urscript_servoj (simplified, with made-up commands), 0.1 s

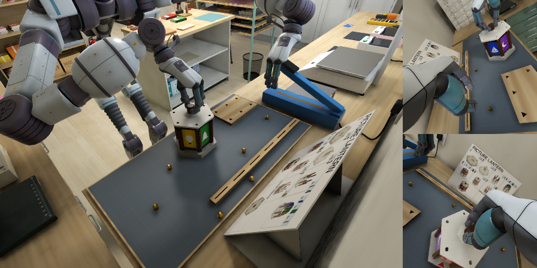R joints 91 37 -63 124 40 -97 66, 665 -36 187, 2 0 -100, 100 9 2, 16, tips 22 37 153, 30 72 154, 5 76 155. L joints 126 54 -104 85 126 -58 -55, 790 276 194, 0 0 -100, -27 96 0, 26, tips 21 -34 153, 30 -81 154, 6 -81 154. Torso joints 432. Base. Camera 1161 -437 610, -57 49 -66, 70 71 -7
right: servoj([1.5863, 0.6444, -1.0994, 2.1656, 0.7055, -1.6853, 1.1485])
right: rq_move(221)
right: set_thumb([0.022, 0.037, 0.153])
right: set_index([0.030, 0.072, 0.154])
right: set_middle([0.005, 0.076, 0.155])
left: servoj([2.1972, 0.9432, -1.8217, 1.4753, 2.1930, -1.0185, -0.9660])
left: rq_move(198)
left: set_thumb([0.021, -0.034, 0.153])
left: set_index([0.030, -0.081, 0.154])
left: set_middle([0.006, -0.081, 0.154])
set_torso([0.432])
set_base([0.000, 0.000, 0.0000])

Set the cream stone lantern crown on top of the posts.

right: servoj([1.5845, 0.6483, -1.0990, 2.1644, 0.7071, -1.6756, 1.1395])
right: rq_move(253)
right: set_thumb([0.024, 0.058, 0.147])
right: set_index([0.029, 0.061, 0.150])
right: set_middle([0.006, 0.065, 0.150])
left: set_thumb([0.021, -0.034, 0.154])
left: set_index([0.030, -0.081, 0.155])
set_base([0.000, 0.000, -0.0001])
